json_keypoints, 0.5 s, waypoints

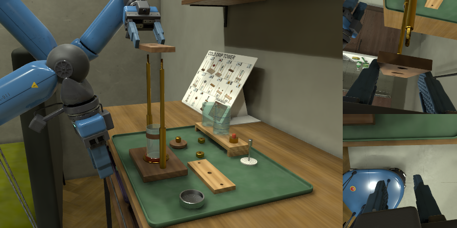R 361 -279 94, 21 3 -98, 15 -99 0, 40. L 521 -99 344, 0 -80 -60, 100 0 0, 57. Base. Camera 309 -857 378, 33 90 -29, 94 -34 0
{"right": {"points": [335.4, -283.0, 211.3, 356.0, -249.0, 94.1, 365.2, -308.7, 94.0]}, "left": {"points": [521.6, -3.4, 416.5, 559.6, -99.3, 344.1, 482.7, -99.0, 344.1]}, "base": [0.0, 0.0, 0.000]}

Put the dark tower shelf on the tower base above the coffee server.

{"right": {"points": [335.3, -283.3, 211.3, 355.8, -249.3, 94.1, 365.1, -309.0, 94.0]}, "left": {"points": [521.9, -2.7, 408.5, 555.0, -98.6, 336.1, 488.1, -98.4, 336.2]}, "base": [0.1, 0.0, 0.000]}
